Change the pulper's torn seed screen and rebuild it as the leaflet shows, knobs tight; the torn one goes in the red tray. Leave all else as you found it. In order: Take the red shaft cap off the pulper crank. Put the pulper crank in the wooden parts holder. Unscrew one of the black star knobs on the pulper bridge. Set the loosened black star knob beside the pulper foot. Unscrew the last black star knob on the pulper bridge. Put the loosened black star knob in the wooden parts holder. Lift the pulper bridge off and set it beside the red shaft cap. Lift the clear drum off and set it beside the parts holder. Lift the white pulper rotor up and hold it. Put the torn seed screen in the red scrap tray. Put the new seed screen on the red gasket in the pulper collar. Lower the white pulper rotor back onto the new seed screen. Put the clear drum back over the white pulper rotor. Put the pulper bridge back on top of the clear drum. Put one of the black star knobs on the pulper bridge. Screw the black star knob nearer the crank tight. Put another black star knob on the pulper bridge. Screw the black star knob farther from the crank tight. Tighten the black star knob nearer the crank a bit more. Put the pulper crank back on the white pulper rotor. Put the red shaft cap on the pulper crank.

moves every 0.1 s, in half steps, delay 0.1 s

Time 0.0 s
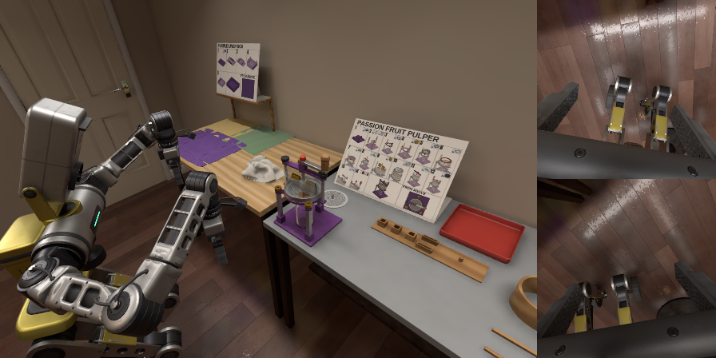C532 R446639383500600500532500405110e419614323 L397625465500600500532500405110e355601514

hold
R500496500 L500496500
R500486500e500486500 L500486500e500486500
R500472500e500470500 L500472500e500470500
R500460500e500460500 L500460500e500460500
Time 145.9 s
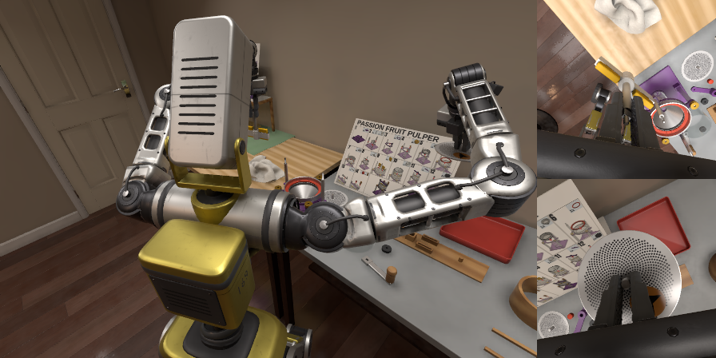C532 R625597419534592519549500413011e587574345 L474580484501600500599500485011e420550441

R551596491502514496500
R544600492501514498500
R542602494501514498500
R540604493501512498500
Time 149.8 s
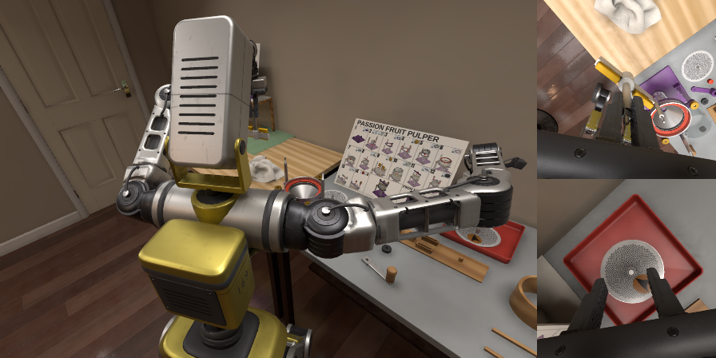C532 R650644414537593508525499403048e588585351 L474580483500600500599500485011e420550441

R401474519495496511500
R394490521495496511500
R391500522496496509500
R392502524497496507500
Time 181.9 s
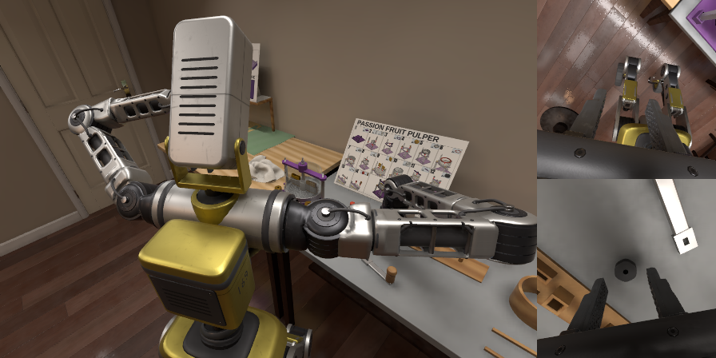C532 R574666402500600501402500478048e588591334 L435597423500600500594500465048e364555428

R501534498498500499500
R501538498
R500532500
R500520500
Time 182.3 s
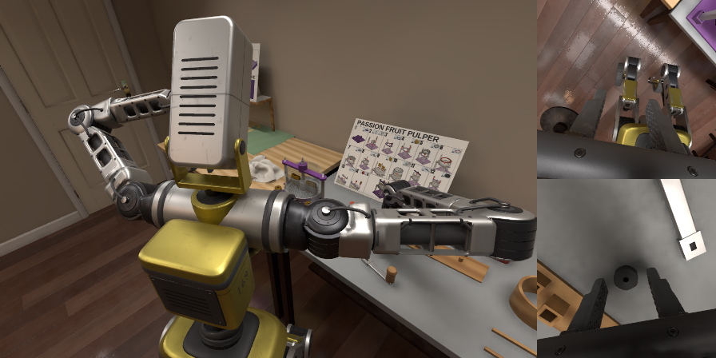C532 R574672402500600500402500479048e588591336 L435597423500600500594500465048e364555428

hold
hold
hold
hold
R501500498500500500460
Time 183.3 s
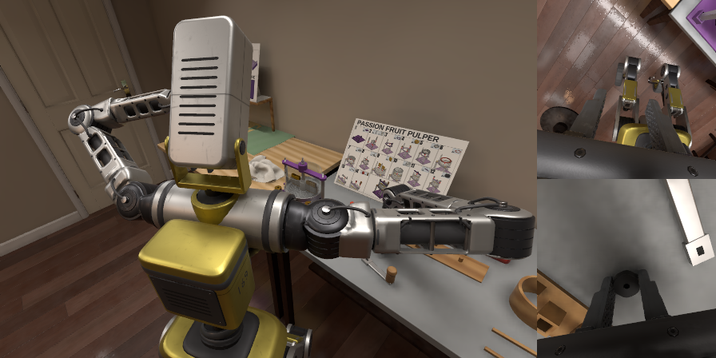C532 R574674401500600500402500478028e588591336 L435597423500600500594500465048e364555428

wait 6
R501500498
hold
hold
hold
R500478500
R497454501500494500500
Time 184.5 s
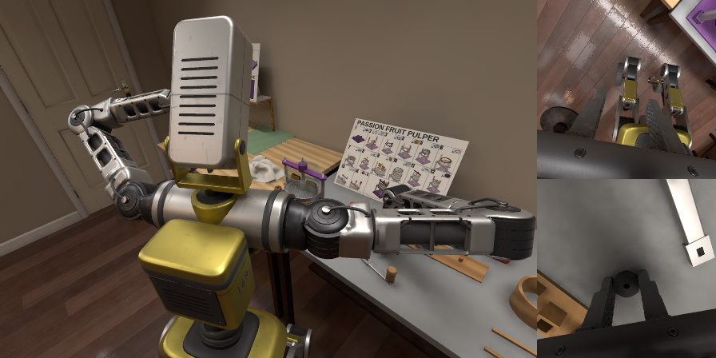C532 R574674401500600500402500479028e588591336 L435597423500600500594500465048e364555428

R486432507500470500500
R475422513500444500500
R464424518500424500500
R462430519500414500500
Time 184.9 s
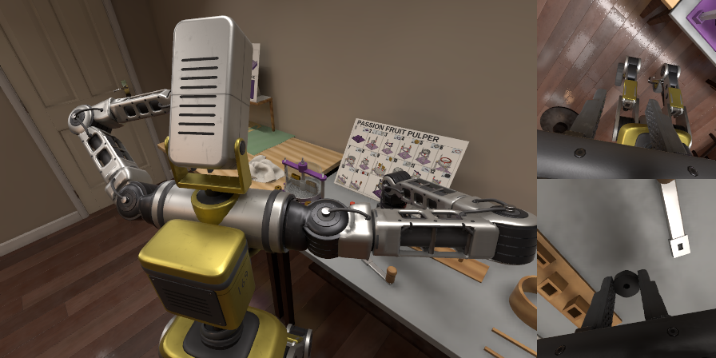C532 R572663402500600500407500464028e588590334 L435597422500600500594500465048e364555428

R462434519500412500500
R461434521500412500500
R461434521500412500500
R462434519500412500500
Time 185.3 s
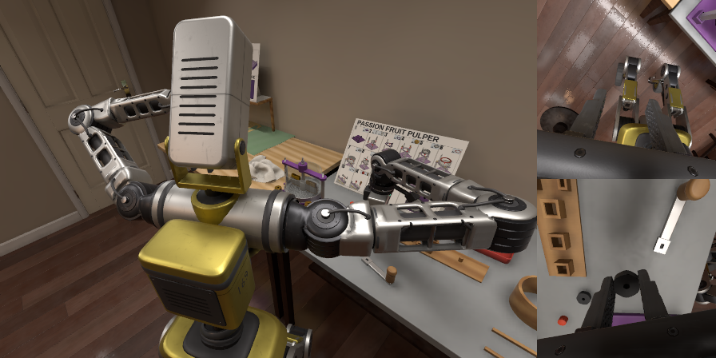C532 R563646407500600501453501412028e588587339 L435597423500600500594500465048e364555428

R462434519498412499500e500470537
R460434518498412499500e496462540
R461434521499412502500
R462434519499412502500
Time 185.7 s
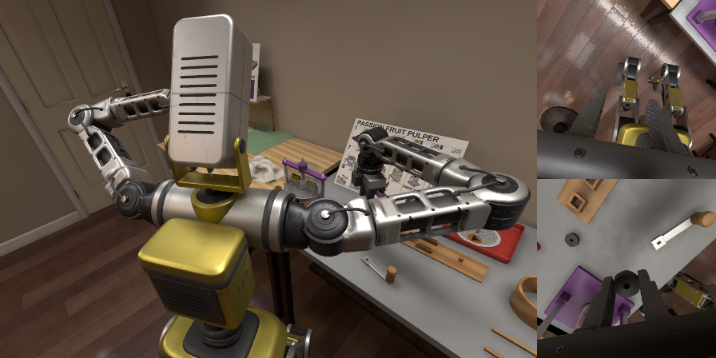C532 R555632411500600500517500402028e588581347 L435597423500600500594500465048e364555428

R462432519500412500500
R462434519500412500500
R461436521500412500500e485464541
R459438520500412500500e480460542
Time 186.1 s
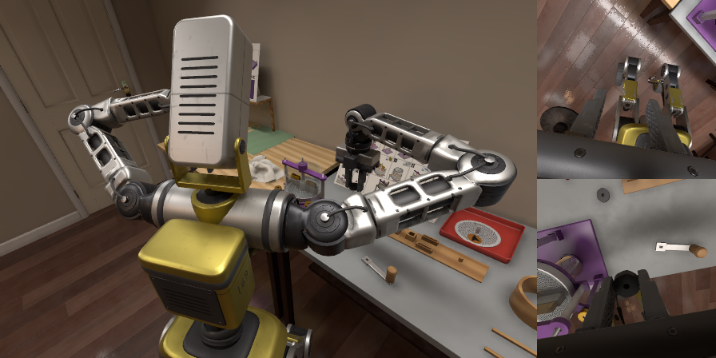C532 R546617415500600500574500433028e586574355 L435597423500600500594500465048e364555428

R459440520500412500500
R457446521500412500500
R453458524500412500500
R451470525500414500500e476478548
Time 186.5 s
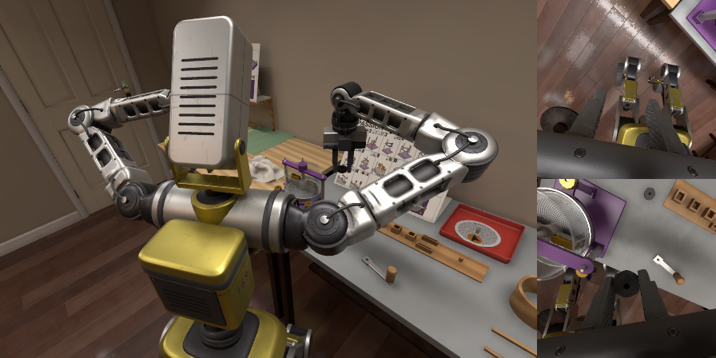C532 R537604419500600500600500493028e582567365 L435597423500600500594500465048e364555428

R451492525500422500500e476486546
R454508522500434500500e480496542
R472512514500462500500
hold
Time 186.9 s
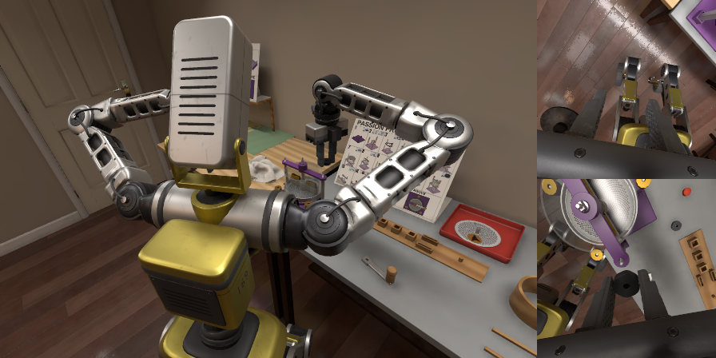C532 R527601424500600499587500548028e577564375 L435597423500600500594500465048e364555428

R500500500502498501500
R500500500
hold
R500504500
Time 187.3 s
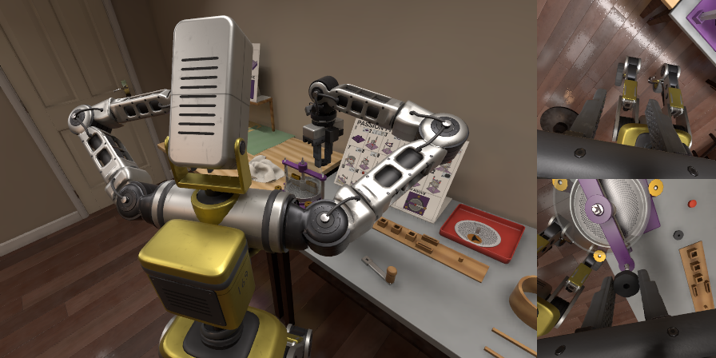C532 R526602425500600500584500554028e576564376 L435597422500600500594500465048e364555428

R501520498
R501538498
R500538500
R500528500
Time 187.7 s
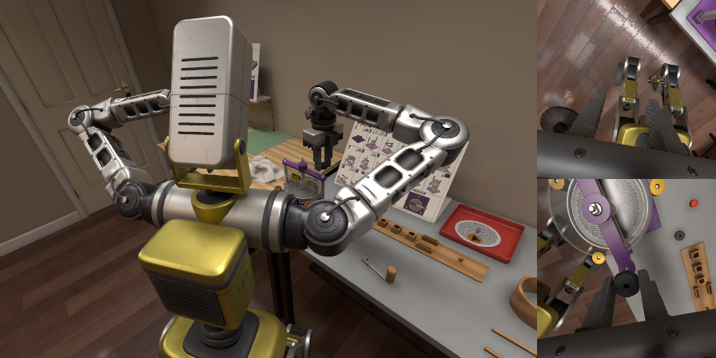C532 R526606425500600500584500554028e577566376 L435597423500600500594500465048e364555428

R500522500
R500520500
R500514500
hold
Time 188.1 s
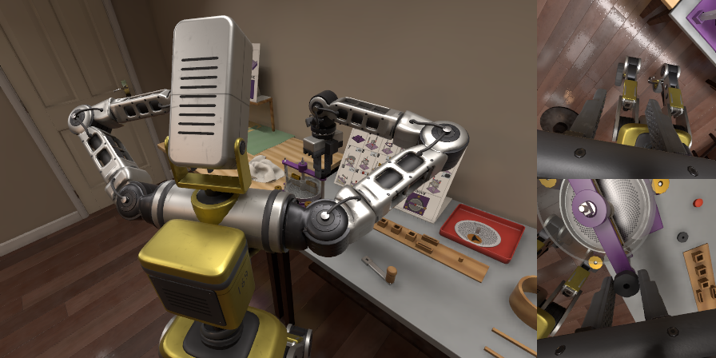C532 R526612425500600500585500553028e578569376 L435597423500600500594500465048e364555428

hold
hold
R498504499499546502500
R498504499499592502500e496484494
R498504499500610500500
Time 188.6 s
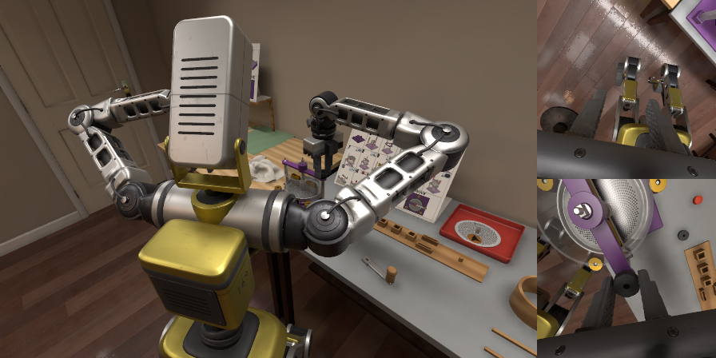C532 R526612425500600500591500542028e578569376 L435597423500600500594500465048e364555428

R498504499499610502500
R498504499499610502500e498488495
R498504499499610502500
R498504499499610502500e497482492
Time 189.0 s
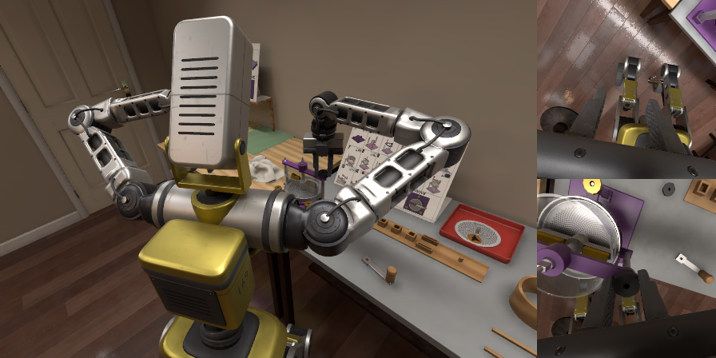C532 R526612425500600500593500464028e577565375 L435597423500600500594500465048e364555428

R498504499499612502500
R498504499499612502500
R498504499500610500500e494482493 L500500500
R498504499500610500500
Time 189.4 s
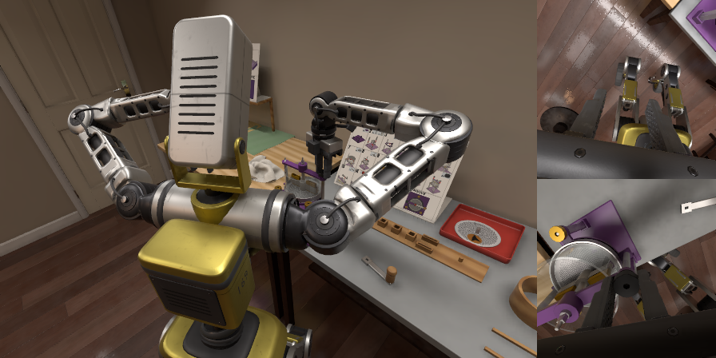C532 R526612425500600500537500407028e576562374 L435597422500600500594500465048e364555428

R498504499502612501500
R498504499502612501500e492480492
R497504501500612500500
R497504501500610500500
